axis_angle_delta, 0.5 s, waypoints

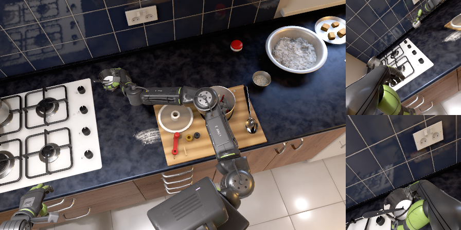R 768 -200 171, 71 47 -52, 55 -83 1, 69, tips 15 8 125, 20 97 127, 4 88 126, -13 87 122, -27 90 108. L 458 287 238, 0 -4 -100, -86 50 -3, 73, tips 15 -3 125, 21 -91 125, 4 -91 125, -13 -91 122, -28 -93 108. Base. Camera 0 63 1263, 35 -28 -89, -69 -72 -4

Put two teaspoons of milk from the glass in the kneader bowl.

right position: 3.0 -2.5 -7.2; rotation: 0.03 -0.17 -0.99 0.5; gripper: 5.4; thumb: 0.2 2.5 -0.3; index: 0.0 -0.6 0.1; middle: 0.0 -1.5 -0.3; ring: 0.0 -0.1 0.0; little: 0.0 0.1 0.0
left position: -0.1 0.0 0.1; rotation: -0.20 0.89 0.41 0.3; gripper: 7.3; thumb: 0.0 0.0 0.0; index: 0.0 0.0 0.0; middle: 0.0 0.0 0.0; ring: 0.0 0.0 0.0; little: 0.0 0.0 0.0
base: 0.0 0.0 -0.1
